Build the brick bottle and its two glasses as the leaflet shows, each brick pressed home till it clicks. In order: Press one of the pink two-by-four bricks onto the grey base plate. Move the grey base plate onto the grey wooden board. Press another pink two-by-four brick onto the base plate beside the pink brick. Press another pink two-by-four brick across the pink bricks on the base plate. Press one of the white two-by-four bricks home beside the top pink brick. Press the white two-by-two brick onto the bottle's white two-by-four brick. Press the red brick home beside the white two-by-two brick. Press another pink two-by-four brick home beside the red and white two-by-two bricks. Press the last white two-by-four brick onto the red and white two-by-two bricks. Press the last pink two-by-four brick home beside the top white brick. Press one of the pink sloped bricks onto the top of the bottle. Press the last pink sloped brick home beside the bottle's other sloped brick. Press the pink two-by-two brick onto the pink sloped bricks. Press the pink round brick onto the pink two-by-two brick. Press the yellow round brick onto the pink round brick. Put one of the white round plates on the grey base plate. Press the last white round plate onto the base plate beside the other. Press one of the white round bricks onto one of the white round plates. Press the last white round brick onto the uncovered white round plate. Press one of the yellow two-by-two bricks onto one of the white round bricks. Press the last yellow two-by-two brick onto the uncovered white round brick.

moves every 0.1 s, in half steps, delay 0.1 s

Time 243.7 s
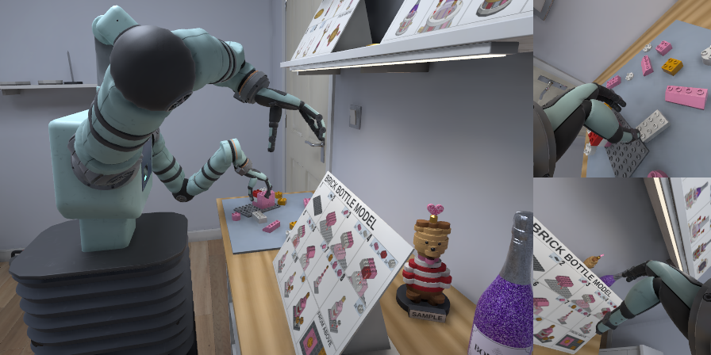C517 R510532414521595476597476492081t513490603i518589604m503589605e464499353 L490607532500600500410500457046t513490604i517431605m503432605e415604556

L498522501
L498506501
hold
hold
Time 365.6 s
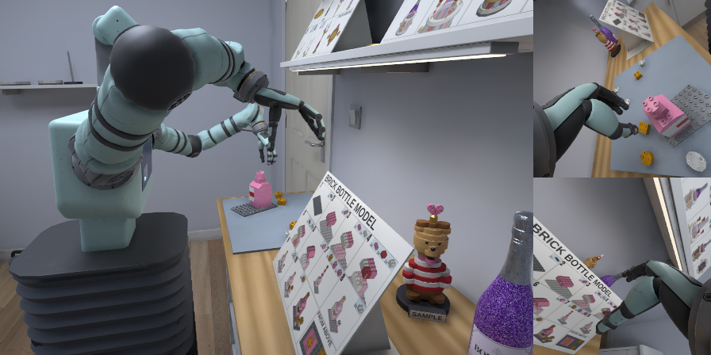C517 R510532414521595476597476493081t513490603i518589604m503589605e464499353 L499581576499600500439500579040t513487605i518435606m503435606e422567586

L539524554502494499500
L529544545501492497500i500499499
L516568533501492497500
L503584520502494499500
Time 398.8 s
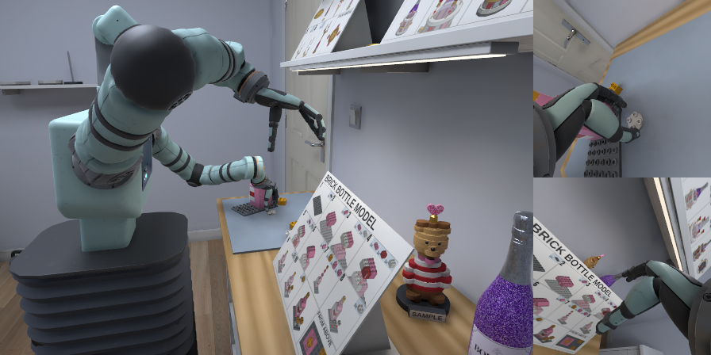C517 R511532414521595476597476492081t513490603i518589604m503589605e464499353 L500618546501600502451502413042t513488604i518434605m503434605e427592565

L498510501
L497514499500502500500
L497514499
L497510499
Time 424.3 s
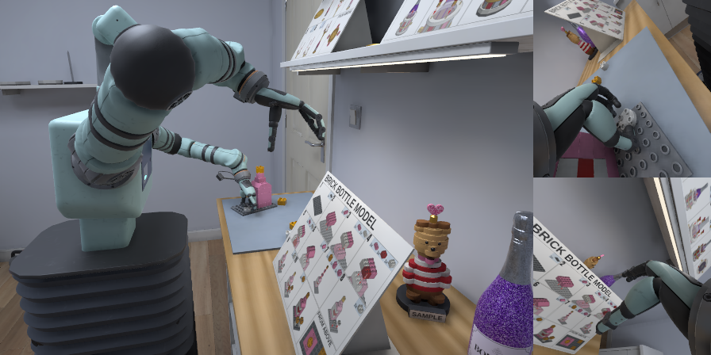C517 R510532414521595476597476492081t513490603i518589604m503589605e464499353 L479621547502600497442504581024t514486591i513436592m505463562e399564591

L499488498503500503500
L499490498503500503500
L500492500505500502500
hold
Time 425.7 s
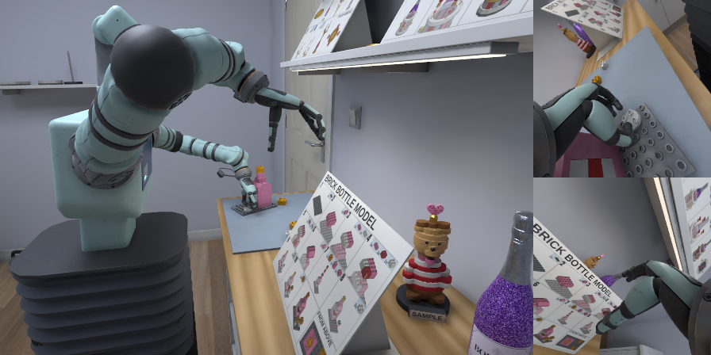C517 R510532414521595476597476492081t513490603i518589604m503589605e464499353 L479620547500600500442500581015t514481591i514444592m505463562e401563592

Lt501496500i501505500
Lt500496500i500506500
Lt500496500i500506500
Lt500496500i500506500
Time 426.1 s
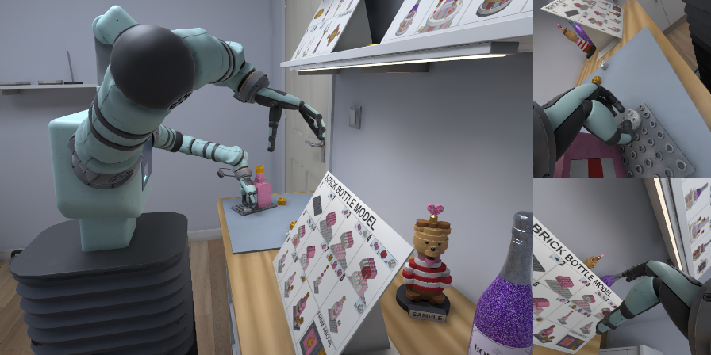C517 R510532414521595476597476492081t513490603i518589604m503589605e464499353 L479620547500600500442500581008t514477591i515450592m505463562e401563592

Lt500496500i501506500
Lt500496500i501505499
Lt500497500
Lt500496499
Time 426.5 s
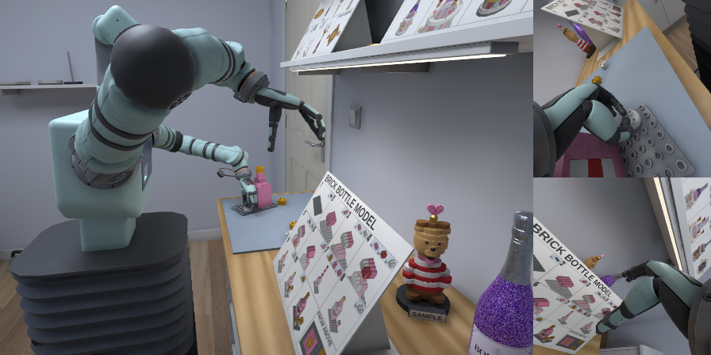C517 R510532414521595476597476492081t513490603i518589604m503589605e464499353 L479620547500600500442500581000t514472591i516457592m505463562e401563592

Lt500495500
Lt500495500
Lt500495500
Lt500495500
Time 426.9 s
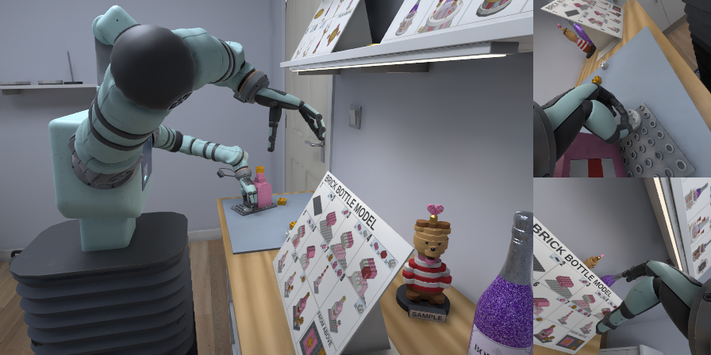C517 R510532414521595476597476492081t513490603i518589604m503589605e464499353 L479620547500600500442500581000t514468591i516457592m505463562e401563592

Lt501497498i501504498
Lt502490493i502511493m500500498
Lt504482487i504518486m500500497
Lt504478483i504520482
Li505519482m500500497
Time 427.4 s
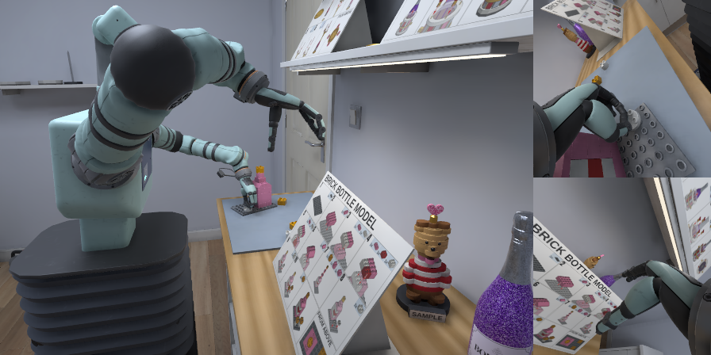C517 R510532414521595476597476492081t513490603i518589604m503589605e464499353 L479620547500600500442500581000t514465590i516459591m505463560e401563592

hold
Lt504479484i504518483m500500497
hold
Li504518484m500500497
Lt504480485
Lm500500498
Lt504481486i504517485m500499498
Lm500499499
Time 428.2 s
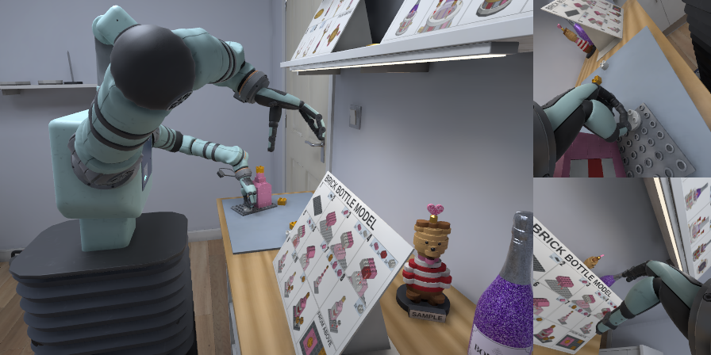C517 R510532414521595476597476492081t513490603i518589604m503589605e464499353 L479620547500600500442500581000t514465590i516458591m505463554e401563592

Lt504481485
Li504518484
Lt504480485
hold
Li504517485
Lt504481486
hold
Lt504481485
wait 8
L494498502500504500500
L491500505500506500500
L492502503
L496502501
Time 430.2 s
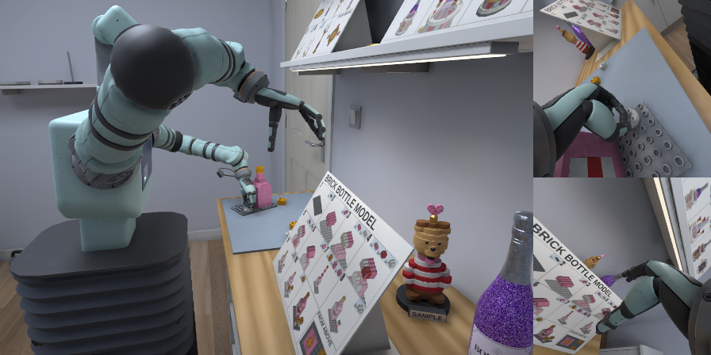C517 R510532414521595476597476492081t513490603i518589604m503589605e464499353 L478620548500600500444500583000t514465590i516458591m505462553e400563592

L497502499
L497502499
L499502498
L497502499t504480485i504518484
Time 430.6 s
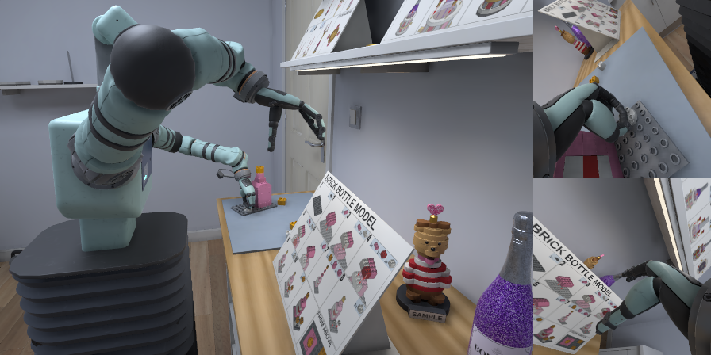C517 R510532414521595476597476492081t513490603i518589604m503589605e464499353 L478621548500600500444500583000t514465590i516458591m505462553e400563592

L498502501
hold
hold
hold
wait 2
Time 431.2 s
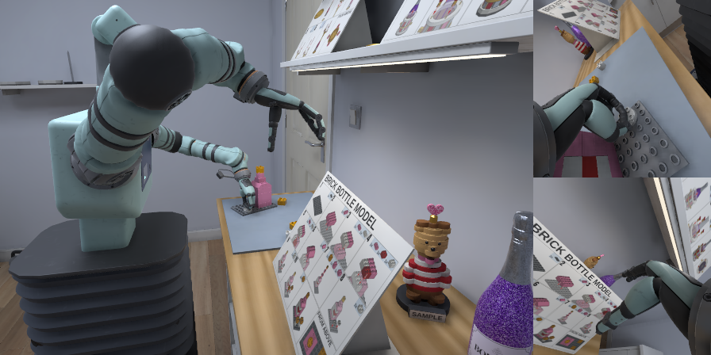C517 R510532414521595476597476492081t513490603i518589604m503589605e464499353 L478621548500600500444500583000t514465590i516458591m505462553e400563592

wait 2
L500504500
L500508500
L498510501
L498512501
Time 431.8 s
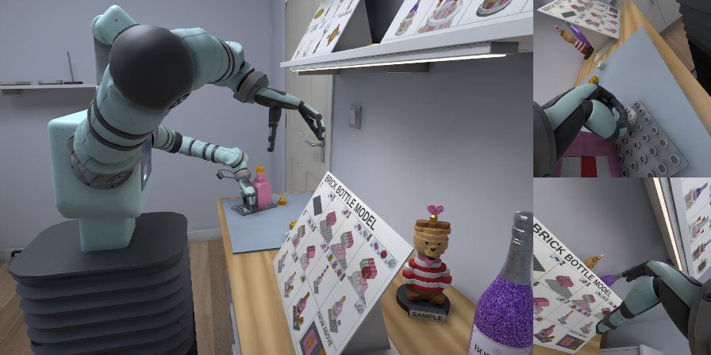C517 R510532414521595476597476492081t513490603i518589604m503589605e464499353 L478622548500600500444500583000t514465590i516458591m505462553e400564591

L498512501t504479484i504519483
L498514501t505478483i505519482
hold
Lm500500499
hold
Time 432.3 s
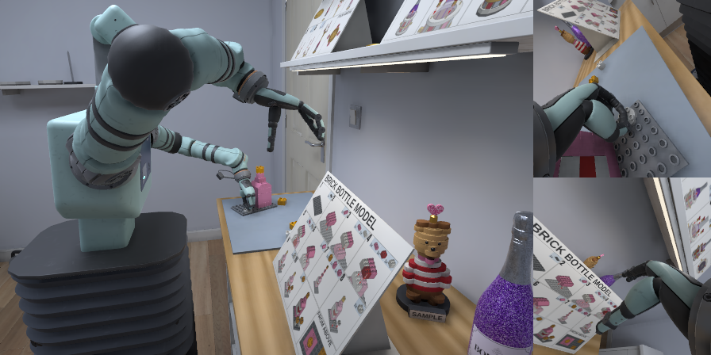C517 R510532414521595476597476492081t513490603i518589604m503589605e464499353 L478622548500600500444500583000t514465590i516459591m505462552e400564591

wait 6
L498504501
L497496499
L499488498
L499482498t505480484i505518483
L497484499t504480485i504518484
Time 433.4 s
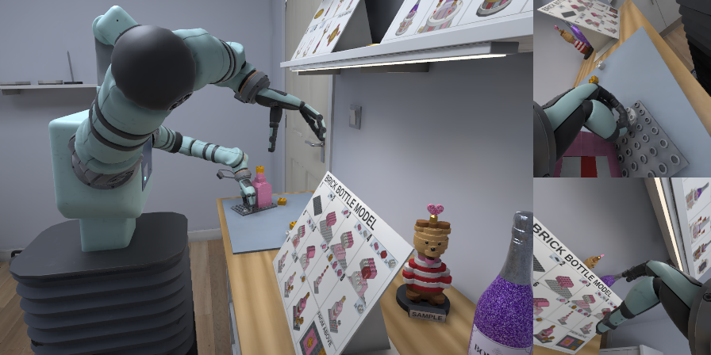C517 R511532414521595476597476492081t513490603i518589604m503589605e464499353 L479621548499600500444500583000t514465590i516458591m505462552e400563592

Lm500500501
hold
Lt504481485
hold
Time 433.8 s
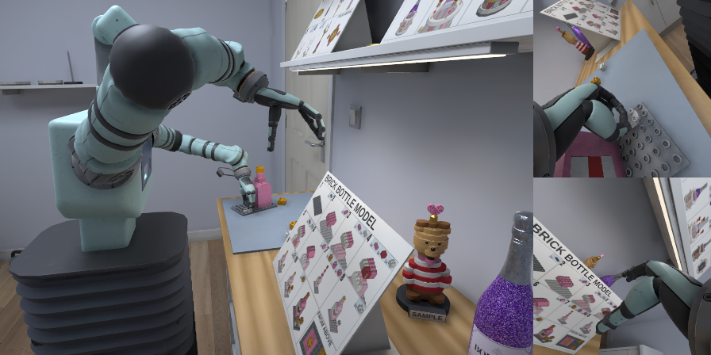C517 R510532414521595476597476492081t513490603i518589604m503589605e464499353 L478620548500600500444500583000t514465590i516458591m505462553e400562592

L497496499
L497476499t503487491i503511490m500500501
L499452496t499503498i499494498m500501505
L505448485500492500500t498519501i497479500m500502505
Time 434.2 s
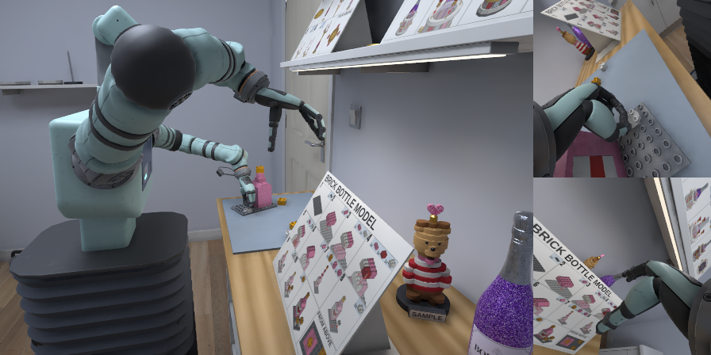C517 R510532414521595476597476492081t513490603i518589604m503589605e464499353 L478616547500600500444500583000t514465590i516458591m505462554e400559593

L514458474500480500500t498523501i497476501m500501507
L522470467500472500500t499518502i498481501
L527476463500470500500t500510500i499491500
L531482461499468498500
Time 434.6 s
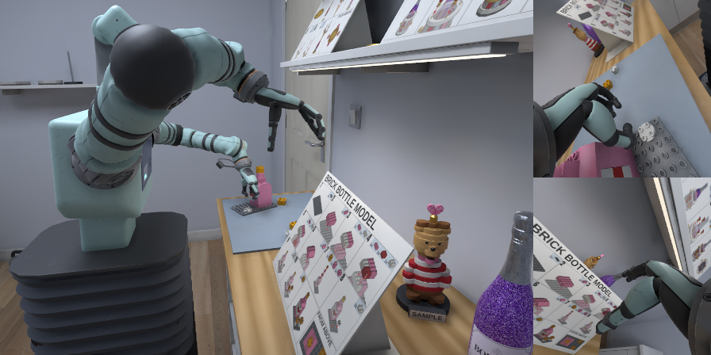C517 R510532414521595476597476492081t513490603i518589604m503589605e464499353 L482609542499600500431499573024t512486591i513434591m505464561e405557593

L535486462499468498500t500502499
L537486466499468498500m500500501
L535488468500468500500
L536488470500468500500
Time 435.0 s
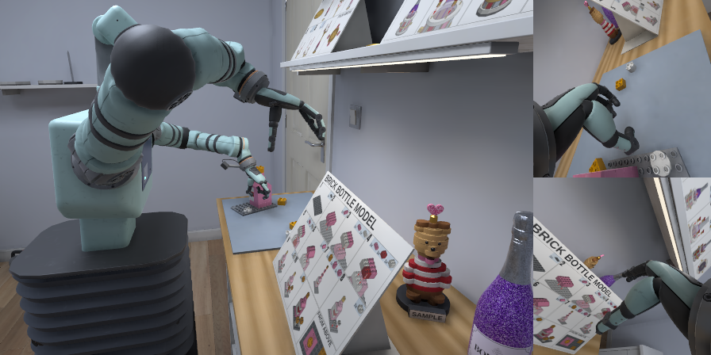C517 R510532414521595476597476492081t513490603i518589604m503589605e464499353 L490606534500600500416499554028t513489590i513433591m505464562e414561590

L539490471499468498500
L539492473499468498500
L540492475499468498500
L541492477500468500500
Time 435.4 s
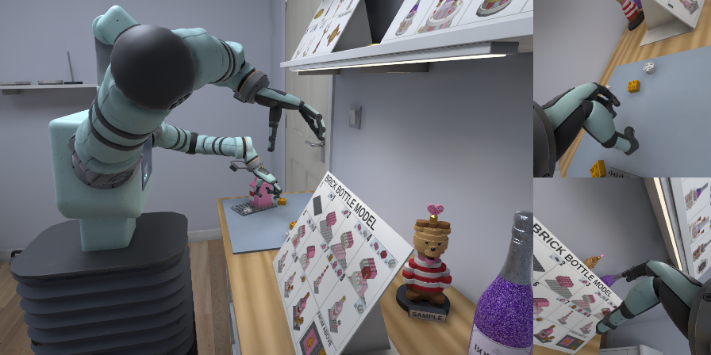C517 R511532414521595476597476492081t513490603i518589604m503589605e464499353 L499605528499600500405500532028t513489590i513433591m505464563e424566585

L543494478500468500500
L544498482501468497500
L545498484501468497500
L544498486500468500500
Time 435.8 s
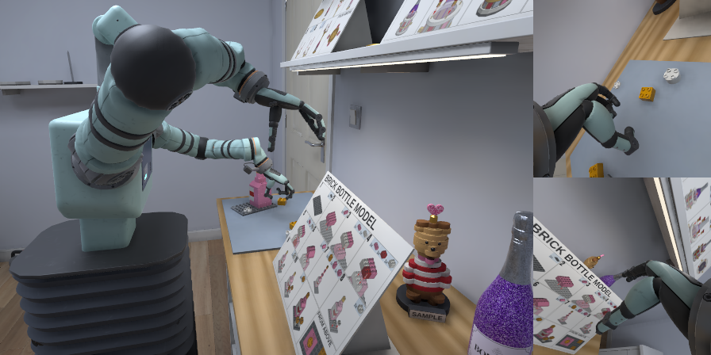C517 R511532414521595476597476492081t513490603i518589604m503589605e464499353 L508604524500600500401500511028t513489590i513433591m505464563e433569580

L545496488500468500500
L547498489502468499500
L548498491501468497500
L547498494501468497500
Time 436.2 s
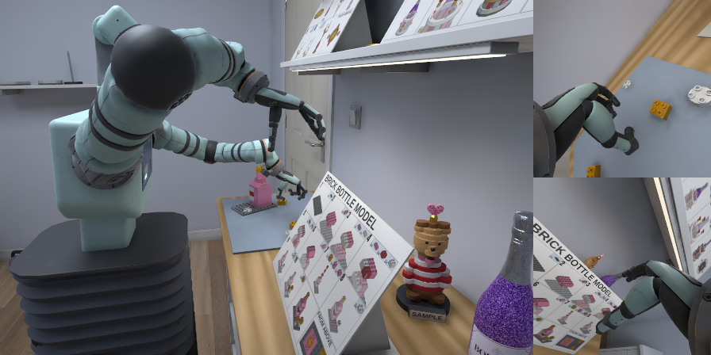C517 R511532414521595476597476492081t513490603i518589604m503589605e464499353 L521604521499600500401499483028t513489590i513433591m505464563e446571569

L545498495499468498500
L545500496500468500500
L549500499500470500500
L547500502499470498500
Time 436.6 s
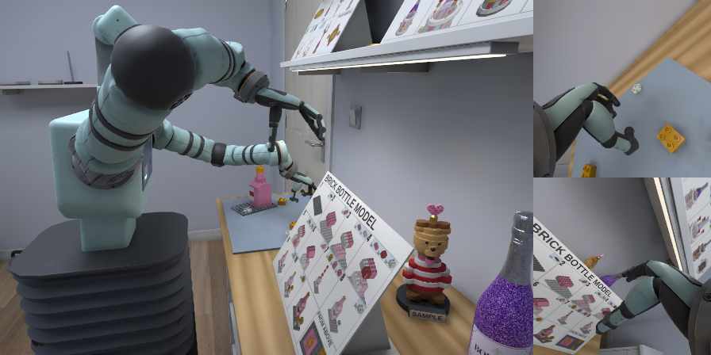C517 R511532414521595476597476492081t513490603i518589604m503589605e464499353 L531605520499600499408499460028t513489590i513433591m505464563e454571559

L546500503501468497500
L546502503502468499500
L546504503502468499500
L546506505499470498500
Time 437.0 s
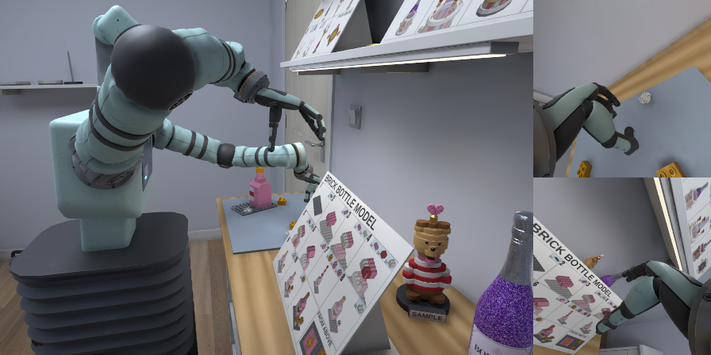C517 R511532414521595476597476492081t513490603i518589604m503589605e464499353 L542606521499600500421499439028t513489590i513433591m505464563e462568547

L548508504499472498500
L550526503499482498500
L546548503
L529552502
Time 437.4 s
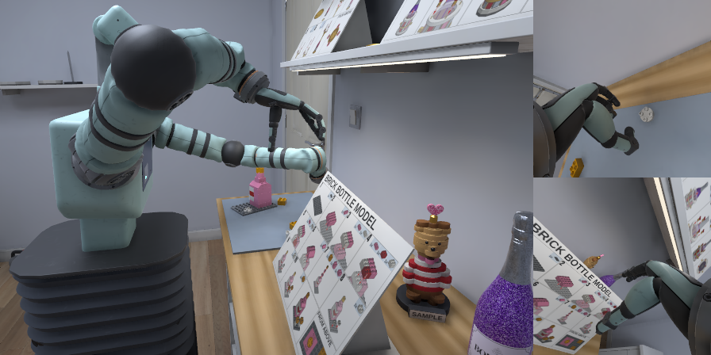C517 R511532414521595476597476492081t513490603i518589604m503589605e464499353 L552609521499600499432499427028t513489590i513432591m505464563e468564536

L507542502501500497500
L499524503
hold
hold
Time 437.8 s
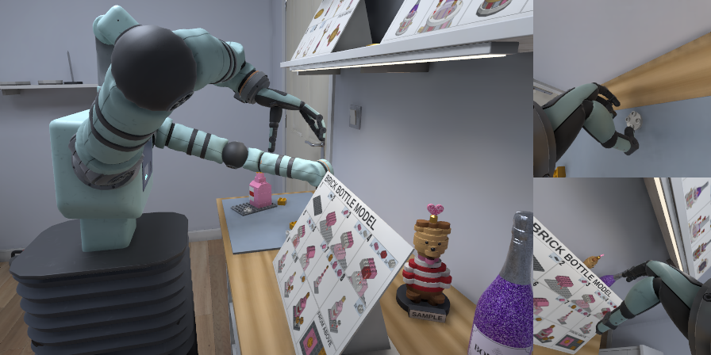C517 R511532414521595476597476492081t513490603i518589604m503589605e464499353 L557619521500600500433500426028t513489590i513432591m505464563e469564527

hold
hold
hold
L494496502
L492496503
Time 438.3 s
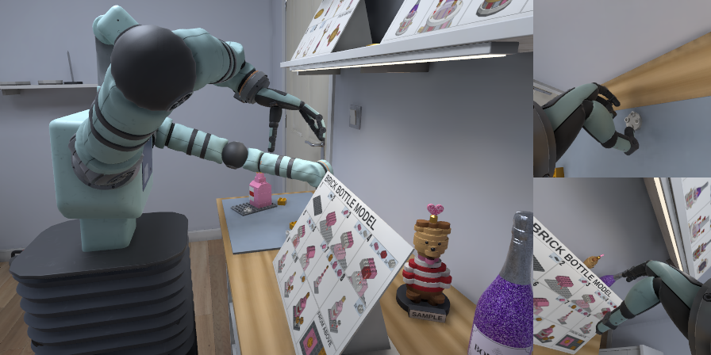C517 R511532414521595476597476492081t513490603i518589604m503589605e464499352 L557619521500600500432500426028t513489590i513432591m505464563e469564528

hold
hold
hold
hold
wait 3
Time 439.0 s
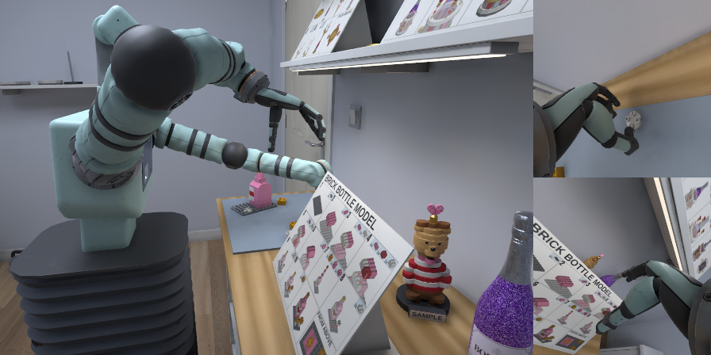C517 R511532414521595476597476492081t513490603i518589604m503589605e464499352 L556619521500600500432500426028t513489590i513432591m505464563e469564528

L496506501
L496514501
L496520501
L496522501
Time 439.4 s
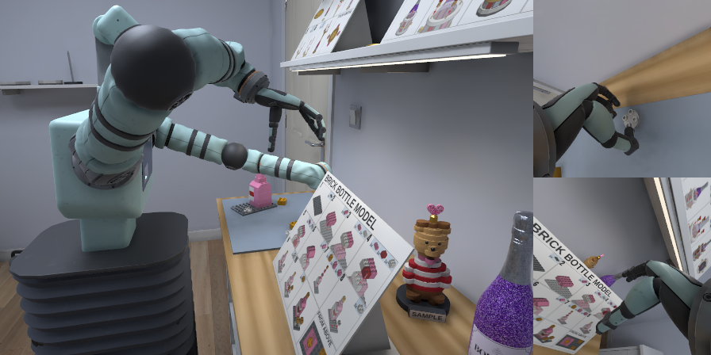C517 R511532414521595476597476492081t513490603i518589604m503589605e464499352 L556622521500600500432500426028t513489590i513432591m505464563e469565526

L496516501
L494508500498500501500
L494502500
hold
